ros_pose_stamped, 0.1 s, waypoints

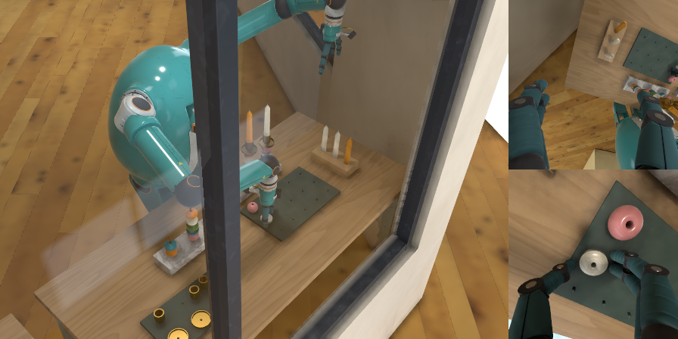R 433 -118 31, 0 0 -100, -31 95 0, 49, tips 0 -33 146, 12 33 147, -12 32 147. L 445 367 394, 0 0 -100, 0 -100 0, 126, tips 0 75 145, 12 -74 147, -12 -74 147. Base. Camera 963 -1331 1432, -32 67 -67, 90 44 1
right_pose: {position: {x: 0.4327, y: -0.1177, z: 0.0312}, orientation: {x: 0.158, y: -0.987, z: -0.001, w: 0.001}}
right_gripper: {position: 0.0488}
right_thumb: {thumb_x: 0.0000, thumb_y: -0.0335, thumb_z: 0.1460}
right_index: {index_x: 0.0115, index_y: 0.0328, index_z: 0.1468}
right_middle: {middle_x: -0.0115, middle_y: 0.0321, middle_z: 0.1471}
left_pose: {position: {x: 0.4451, y: 0.3668, z: 0.3942}, orientation: {x: 1.000, y: 0.000, z: 0.000, w: 0.001}}
left_gripper: {position: 0.1261}
left_thumb: {thumb_x: 0.0000, thumb_y: 0.0751, thumb_z: 0.1454}
left_index: {index_x: 0.0115, index_y: -0.0741, index_z: 0.1465}
left_middle: {middle_x: -0.0115, middle_y: -0.0741, middle_z: 0.1465}
base: {forward: 0.0000, left: 0.0000, turn_left: 0.000}

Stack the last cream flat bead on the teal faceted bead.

right_pose: {position: {x: 0.4343, y: -0.1187, z: 0.0295}, orientation: {x: 0.157, y: -0.988, z: 0.000, w: 0.001}}
right_gripper: {position: 0.0376}
right_thumb: {thumb_x: 0.0000, thumb_y: -0.0280, thumb_z: 0.1460}
right_index: {index_x: 0.0115, index_y: 0.0278, index_z: 0.1468}
right_middle: {middle_x: -0.0115, middle_y: 0.0268, middle_z: 0.1469}
left_pose: {position: {x: 0.4456, y: 0.3667, z: 0.3934}, orientation: {x: 1.000, y: 0.000, z: 0.000, w: 0.001}}
base: {forward: -0.0003, left: 0.0000, turn_left: 0.000}
